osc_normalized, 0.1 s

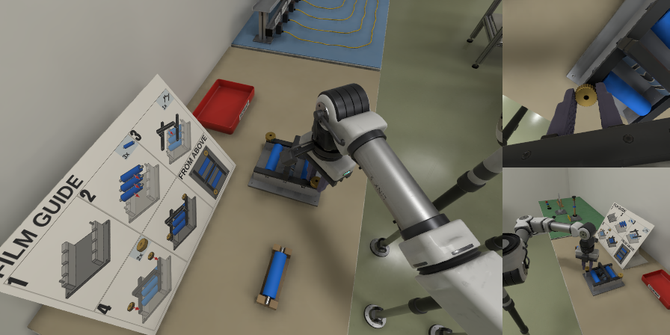R 567 99 71, 0 0 -100, 78 -62 0, 26. Base. Camera 590 429 576, 22 -52 -82, -94 -33 -4

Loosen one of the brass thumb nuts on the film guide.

[0.000, 0.000, 0.000, 0.000, -0.001, 0.311, 1.00, 0.000, 0.000, 0.000]
